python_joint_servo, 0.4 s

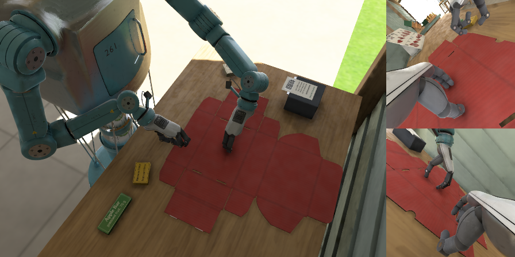R joints -5 17 -49 121 -38 -69 56, 340 -75 816, 25 0 -97, 97 0 25, 26, tips 16 16 108, 17 72 108, 6 44 74. L joints 50 13 -55 59 75 -64 -65, 496 37 797, 0 0 -100, 1 100 0, 52, tips 16 -15 124, 21 -80 125, 4 -83 125. Torso joints 346. Base. Camera 635 -550 1689, -26 52 -81, 90 44 0
right.servo_j([-0.093, 0.299, -0.860, 2.115, -0.671, -1.210, 0.971])
right.gripper.move(0.026)
right.move_thumb(0.016, 0.016, 0.108)
right.move_index(0.017, 0.072, 0.108)
right.move_middle(0.006, 0.044, 0.074)
left.servo_j([0.877, 0.219, -0.953, 1.033, 1.312, -1.126, -1.132])
left.gripper.move(0.052)
left.move_thumb(0.016, -0.015, 0.124)
left.move_index(0.021, -0.080, 0.125)
left.move_middle(0.004, -0.083, 0.125)
torso.move(0.346)
base.move(0.000, 0.000, 0.000)

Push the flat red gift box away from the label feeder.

right.servo_j([-0.084, 0.284, -0.842, 2.076, -0.585, -1.233, 0.941])
right.gripper.move(0.020)
right.move_thumb(0.017, 0.023, 0.106)
right.move_index(0.017, 0.070, 0.108)
right.move_middle(0.006, 0.044, 0.075)
left.servo_j([0.869, 0.215, -0.954, 1.010, 1.314, -1.117, -1.152])
left.gripper.move(0.059)
left.move_thumb(0.015, -0.010, 0.125)
left.move_index(0.022, -0.083, 0.126)
left.move_middle(0.004, -0.084, 0.125)
